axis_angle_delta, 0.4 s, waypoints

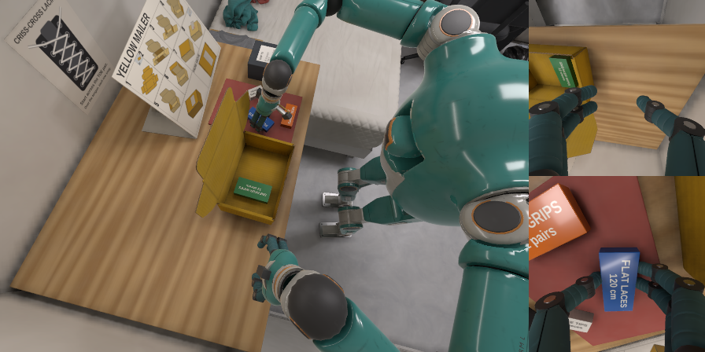R 516 -149 26, 12 -7 -99, 55 84 0, 39, tips 0 -26 145, 12 31 146, -12 30 147. L 503 319 190, 27 -21 -94, 27 95 -13, 50, tips 0 34 145, 12 -33 147, -12 -33 147. Base. Camera 524 323 741, -3 -35 -94, -100 -5 5

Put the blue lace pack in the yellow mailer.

right position: -2.0 0.3 4.8; rotation: -0.83 0.56 0.03 0.4; gripper: 2.4; thumb: 0.0 2.0 -0.7; index: 0.0 -1.3 -0.2; middle: 0.0 -2.2 -0.6
left position: 0.0 0.0 0.0; thumb: 0.0 0.0 0.0; index: 0.0 0.0 0.0; middle: 0.0 0.0 0.0
base: 0.0 0.0 0.0
